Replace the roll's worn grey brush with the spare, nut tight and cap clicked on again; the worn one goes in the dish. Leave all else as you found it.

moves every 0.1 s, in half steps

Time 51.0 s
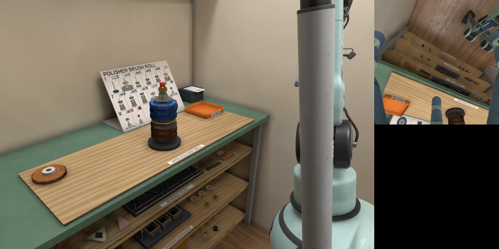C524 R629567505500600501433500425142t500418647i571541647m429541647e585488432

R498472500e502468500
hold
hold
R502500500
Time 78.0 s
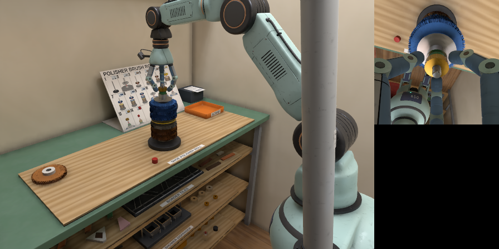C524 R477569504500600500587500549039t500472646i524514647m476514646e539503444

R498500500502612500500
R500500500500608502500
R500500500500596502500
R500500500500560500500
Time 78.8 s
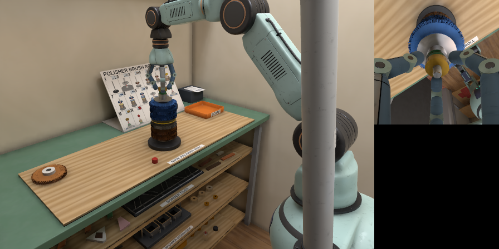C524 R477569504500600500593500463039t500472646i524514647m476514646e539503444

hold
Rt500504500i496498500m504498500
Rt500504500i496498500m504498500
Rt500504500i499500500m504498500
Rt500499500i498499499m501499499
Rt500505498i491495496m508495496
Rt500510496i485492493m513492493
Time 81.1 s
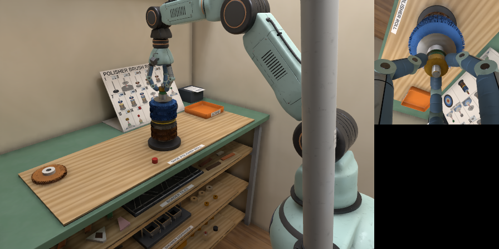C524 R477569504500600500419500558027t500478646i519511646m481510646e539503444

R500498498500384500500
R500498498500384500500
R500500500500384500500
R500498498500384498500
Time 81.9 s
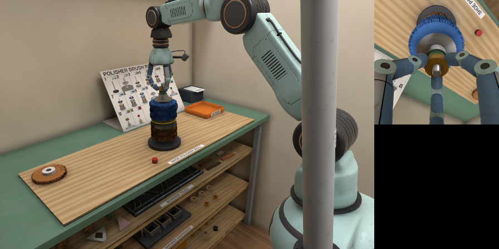C524 R477569504500600500446499416027t500478646i520510646m482511646e539503444

R500500500500386500500
R500500500500392500500i482488490m517491491
R500498500500402500500
R500498500500440500500
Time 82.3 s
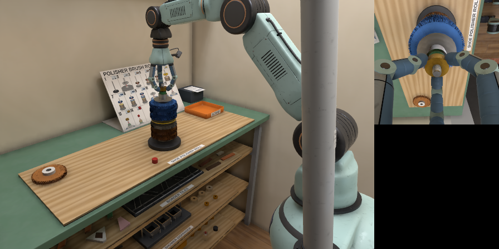C524 R477569503500600500533500406027t500478646i520510646m482511646e539503444

R500500500500480500500
hold
hold
R500500500500504500500t500507497i491494496m509495496
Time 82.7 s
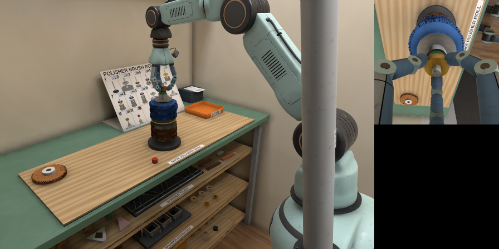C524 R477569503500600500542500409027t500478646i520510646m482511646e539503443

R500500500500514500500t500501500i499500500m501500500
R500500500500548500500t500498500i502501500m498501500
R500500500500584500500t500496500i503502500m496502500
R500500500502604500500
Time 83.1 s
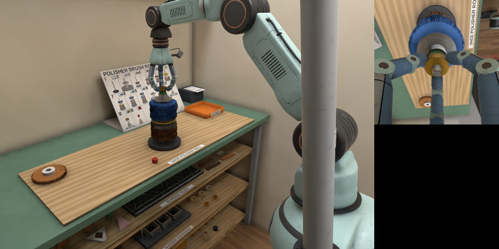C524 R477569503500600500508500400032t500475646i522511647m480512646e539503444

R500500500502612500500
R500500500500616500500i501501500m498501500
R500500500500614500500i501501500m498501500
R500500500500614500500t500499500i501501500
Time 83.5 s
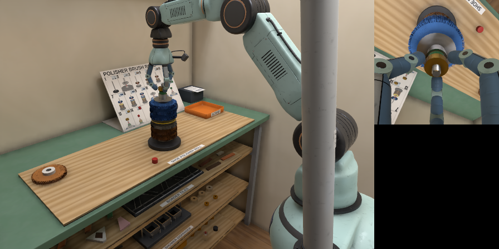C524 R477569503500600500439500421037t500473646i524512647m478513646e539503443

R500500500500616500500i500501500
R500500500500616500500i500501500m499500500
R500500500500614500500
R500500500502614500500
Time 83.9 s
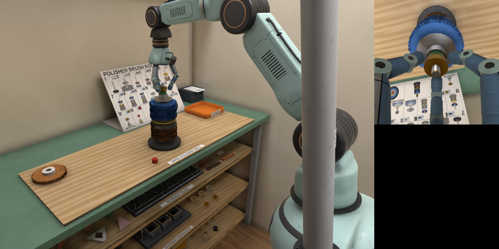C524 R477569503500600500400500505039t500472646i524514647m476514646e539503443

R500500500502616500500
R500500500500614500500
R500500500500612502500
R500500500500612502500
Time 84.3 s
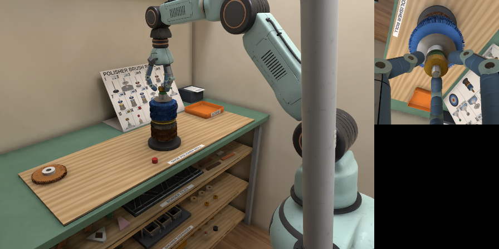C524 R477569503500600500431500572039t500472646i524514647m476514646e539503443

R500500500500614500500
R500500500500614500500
R500500500500614500500
R500500500500614500500
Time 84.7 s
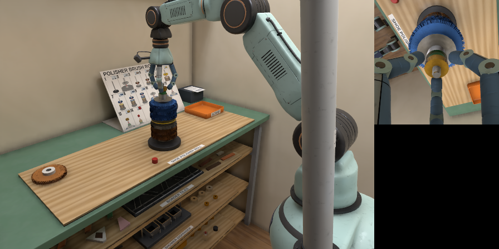C524 R477569503500600500520500598039t500472646i524514647m476514646e539503443

R500500500502614500500
R500500500502614500500
R500500500500616500500
R500500500500614500500
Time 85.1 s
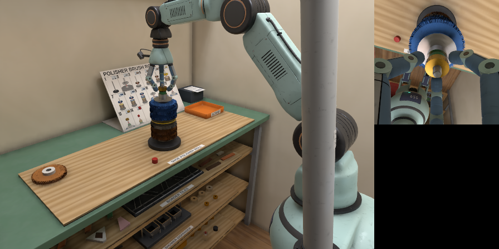C524 R477569503500600500587500549039t500472646i524514647m476514646e539503444

R500500500502614500500
R500500500502608500500
R500500500500596500500
R500500500500558500500
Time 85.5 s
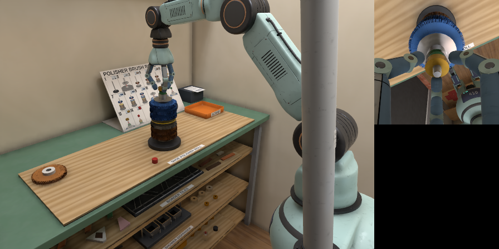C524 R477569503500600500596500472039t500472646i524514647m476514646e539503444

R500500500500522500500
hold
hold
Rt500504500i495498500m504498500
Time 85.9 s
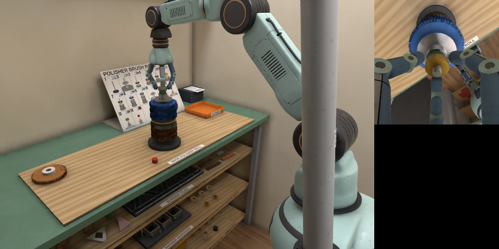C524 R477569503500600500593500463039t500473646i524514647m476514646e539503444

hold
Rt500504500i495497500
Rt500504501i498499500m504498501
Rt500504500i500500499m504498500
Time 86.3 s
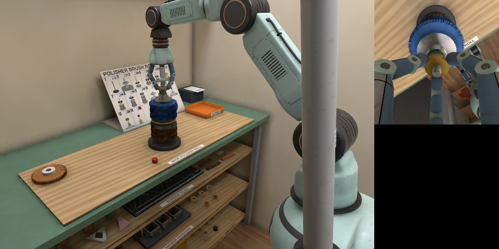C524 R477569503500600500593500463030t500477647i521512647m480512647e539503444

Rt500502499i496497498m503498499
Rt500506497i488493495m509495495
Rt500510496i484490493m513492493
R500500500500492500500t500510496i485491493
R500498500500458500500i486492494
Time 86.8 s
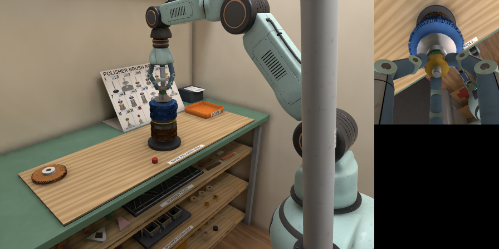C524 R477569504500600500595500469027t500478646i519511646m480510646e539503444

R498498500500420500500t500509496m513494494
R498498500500396500500
R500498500500388500500t500510495i485490492m516493492
R500500500498384500500t500512495i483489491m518492491
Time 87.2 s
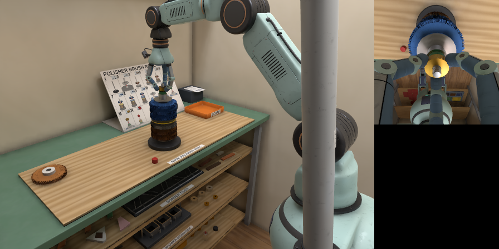C524 R477569504500600500590500544027t500479646i519511646m480510646e539503443

R500498500498384500500t500513494i481488490m519491490
R500498500500386500500
R500498500500384500500i482489490m520492490
R500498500498384500500
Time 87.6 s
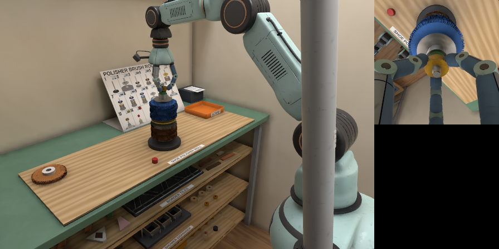C524 R477569504500600500525500597027t500479646i518511646m480510646e539503443

R500498500498384500500
R500498500500384500500
R498498500500382500500
R498498500500382500500
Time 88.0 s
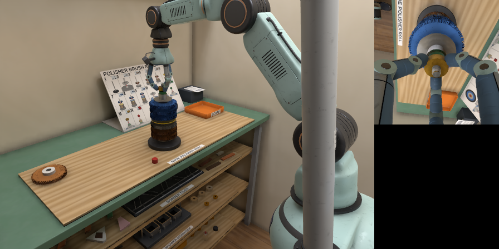C524 R477569504500600500442500581027t500479646i518511646m480510646e539503443

R500498500498386500500
R500498500500386498500
R498500500500384498500
R498498500500384500500
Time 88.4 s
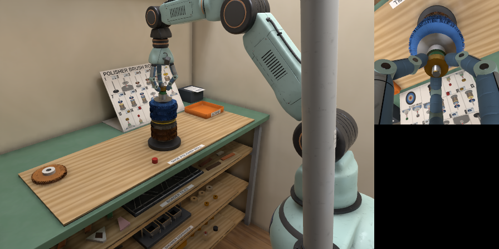C524 R477569504500600500400500508027t500478646i519510646m481510646e539503443

R500498500498384500500
R500500500500384500500
R498500500500384500500
R498498500500384500500
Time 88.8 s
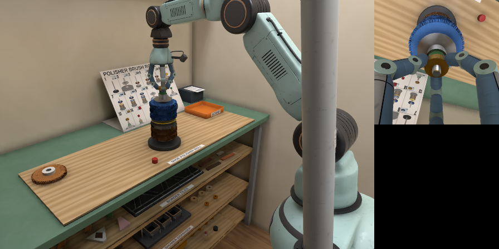C524 R477569504500600500430500429027t500478646i519510646m481510646e539503443

R498498500500384500500
R500500500500386500500
R500500500500386500500
R500498500500390500500
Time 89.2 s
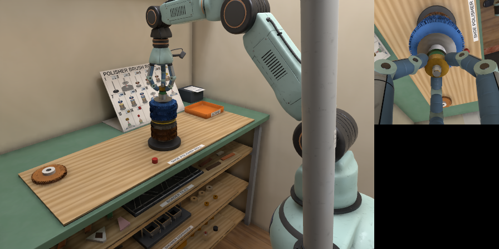C524 R477569504500600500496500400027t500479646i519510646m481510646e539503443

R500498500500402500500
R500500500500440500500
hold
Rt500511495i484492492m517494492
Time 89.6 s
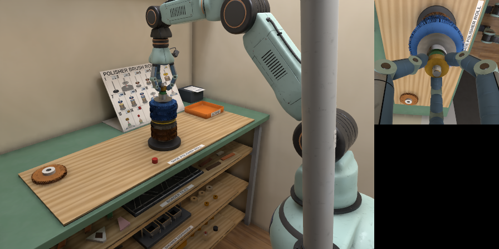C524 R477569504500600500542500409027t500479646i519510646m481510646e539503443

Rt500509496i486494494m514496494
Rt500507497i490495496m511497496
R500500500500504500500t500502499i496498499m504499499
R500500500500514500500t500499500i501500500m499500500
R500500500500548500500t500497500i502501500m497501500
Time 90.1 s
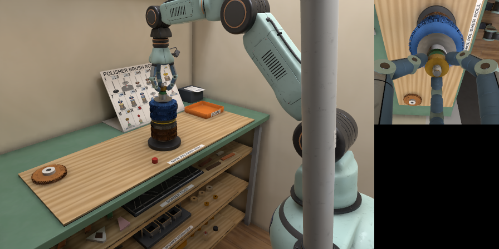C524 R477569504500600500537500407030t500478646i521511647m480512647e539503443

R500500500500584500500t500496500i503502500m497501500
R500500498500606500500
R500500498502612500500m498501500
R500500500502612500500t500499500i501501500
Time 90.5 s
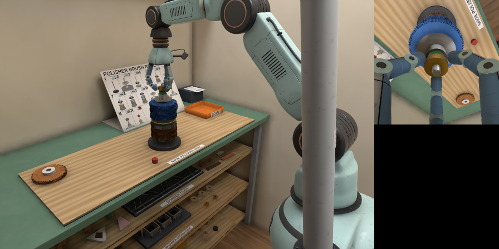C524 R477569503500600500467500406036t500474646i523513647m477513647e539503443

R500500500500614500500m499501500
R500500500500616500500t500499500m499501500
R498500500500614500500
R498500500500614500500i500501500
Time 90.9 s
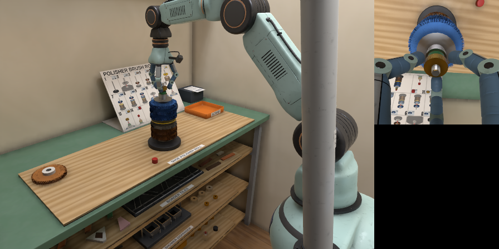C524 R477569503500600500404500473039t500473646i524513647m476514647e539503443

R500500500500614500500
R502500500500614500500
R500500500500614500500
R500500500502616500500
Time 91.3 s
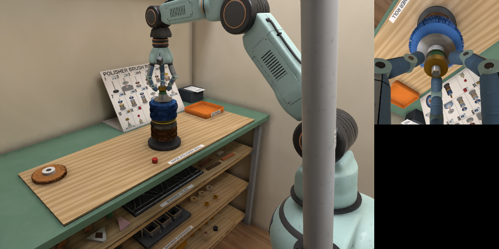C524 R477568503500600500411500546039t500473646i524514647m476514647e539503444

R500500500502616500500
R500500500500612502500
R500500502500612502500
R500500502500616500500
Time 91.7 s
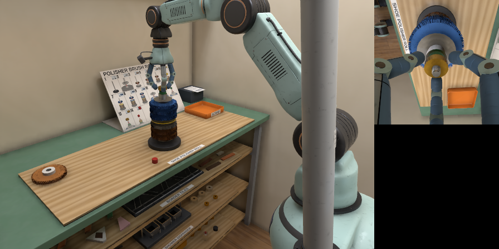C524 R477569504500600500488500599039t500473646i524514647m476514647e539503443

R500500500500614500500
R500500500502614500500
R500500500502614500500
R500500498500614500500
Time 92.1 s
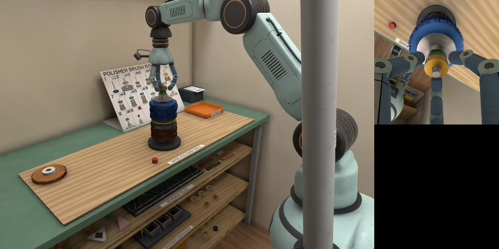C524 R477569504500600500567500574039t500473646i524514647m476514647e539503443

R500500500500614500500
R500500500500614500500
R500500500502614500500
R500500500502608500500
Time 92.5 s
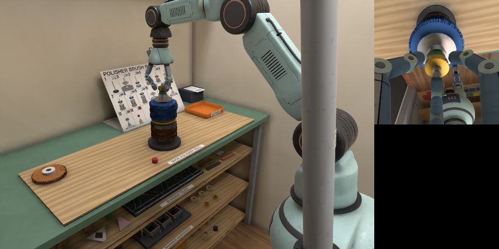C524 R477569504500600500600500498039t500473646i524514647m476514647e539503444

R500500500500598500500
R500500500500558500500
R500500500500520500500
hold
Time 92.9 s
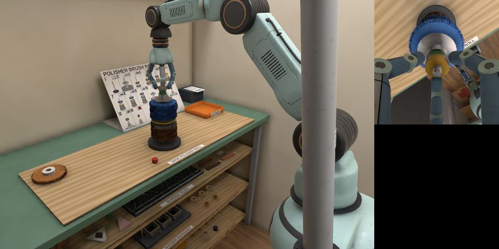C524 R477569504500600500593500463039t500473646i524514647m476514647e539503444

hold
Rt500504500i495497499m504498500
hold
Ri495497500m504498500
Rt500504501i499499500m504497500
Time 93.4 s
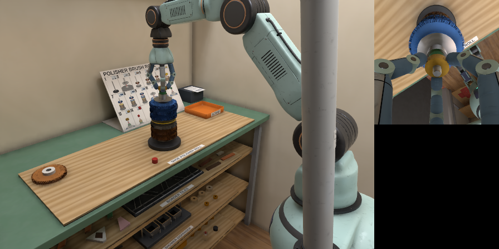C524 R477569504500600500593500463031t500476646i520512647m479512647e539503444

Ri501500500m500499500
Rt500500499i497498499m502499499
Rt500505497i489494496m509495496
Rt500511495i483490492m516491492
R500500500500494500500t500514493i480489489m520489489
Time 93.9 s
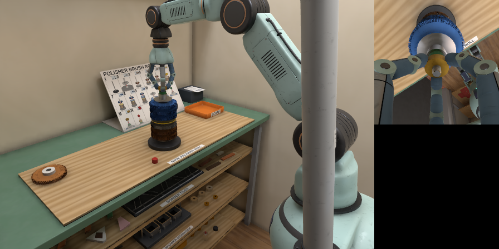C524 R477569504500600500593500464028t500478646i519511646m481511646e539503444

R498500500500460500500t500509496i486492493m514492493
R498498500500420500500
R500498498500396500500i487492494
R500498498500388500500t500510496i485491493m516492493
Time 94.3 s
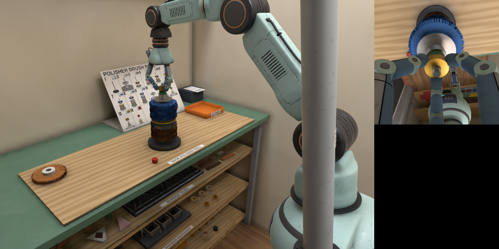C524 R477569504500600500599500513028t500478646i518511646m480511646e539503443

R500498500498386500500t500512495i484490491m518491491
R500498500498384500500t500513494i482488490m519490490
R500498500500384500500m519489490
R500498498500384500500i482489490
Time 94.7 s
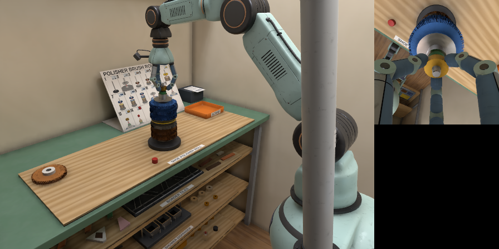C524 R477569504500600500554500584027t500478646i518511646m480511646e539503443

R500498498498384500500
R500498500498386500500
R500498500498384500500
R500498500500384500500
